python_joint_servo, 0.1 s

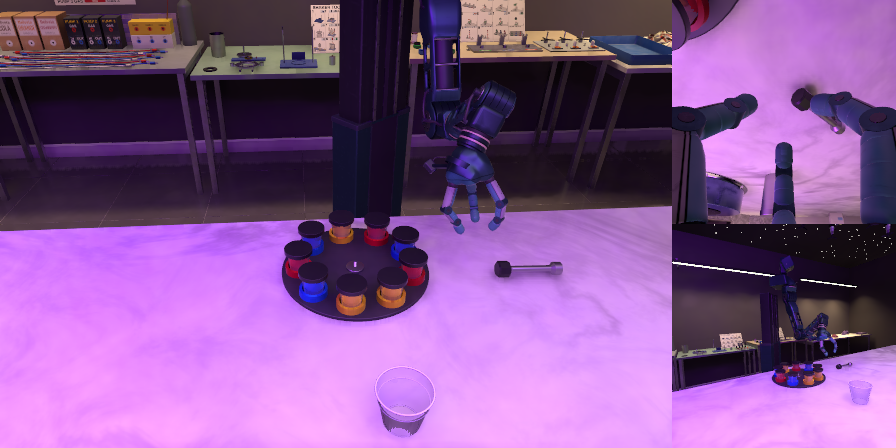R joints 33 15 110 -31 -103 -106, 422 -258 124, 30 0 -95, 39 91 12, 56, tips 0 -36 153, 31 18 153, -31 18 152. Torso joints 814. Base. Camera 855 -1058 671, -62 57 -54, 68 73 0
arm.servo_j([0.572, 0.269, 1.924, -0.544, -1.798, -1.856])
arm.gripper.move(0.056)
arm.move_thumb(0.000, -0.036, 0.153)
arm.move_index(0.031, 0.018, 0.153)
arm.move_middle(-0.031, 0.018, 0.152)
torso.move(0.814)
base.move(0.000, 0.000, 0.000)

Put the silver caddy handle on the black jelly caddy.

arm.servo_j([0.472, 0.352, 1.756, -0.572, -1.881, -1.599])
arm.move_index(0.032, 0.018, 0.153)
arm.move_middle(-0.032, 0.018, 0.152)
